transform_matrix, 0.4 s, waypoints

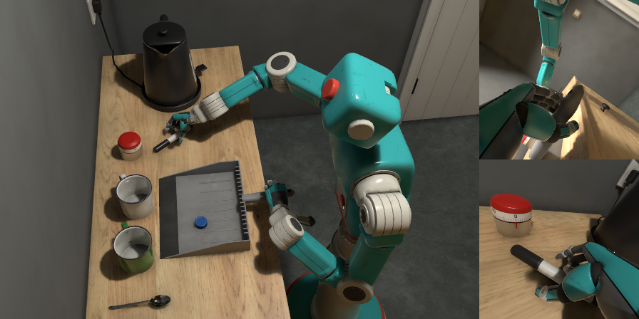R 481 -305 817, 45 36 -82, 63 -78 0, 31, tips 10 3 82, 10 59 83, 4 29 49, -6 26 43, -14 25 40. L 229 -51 851, 1 -63 -78, 1 78 -63, 20, tips 9 -10 82, 14 -40 82, 2 -40 83, -8 -45 80, -18 -40 72. Camera 415 691 1916, -8 -63 -78, -99 12 0
right matrix: 0.639 0.627 0.445 0.481 0.517 -0.779 0.355 -0.305 0.570 0.003 -0.822 0.817; gripper: 0.031; thumb: 0.010 0.003 0.082; index: 0.010 0.059 0.083; middle: 0.004 0.029 0.049; ring: -0.006 0.026 0.043; little: -0.014 0.025 0.040
left matrix: -1.000 0.005 0.008 0.229 -0.001 0.776 -0.631 -0.051 -0.009 -0.631 -0.776 0.851; gripper: 0.020; thumb: 0.009 -0.010 0.082; index: 0.014 -0.040 0.082; middle: 0.002 -0.040 0.083; ring: -0.008 -0.045 0.080; little: -0.018 -0.040 0.072

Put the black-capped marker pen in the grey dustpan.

right matrix: 0.640 0.626 0.445 0.483 0.515 -0.780 0.355 -0.303 0.569 0.002 -0.822 0.812; thumb: 0.010 0.002 0.082; index: 0.010 0.060 0.083; middle: 0.004 0.029 0.048; ring: -0.006 0.026 0.044
left matrix: -1.000 0.006 0.007 0.229 0.000 0.775 -0.632 -0.051 -0.009 -0.632 -0.775 0.851; gripper: 0.005; thumb: 0.010 -0.026 0.079; index: 0.014 -0.031 0.079; middle: 0.002 -0.037 0.082; ring: -0.008 -0.045 0.079; little: -0.018 -0.039 0.072
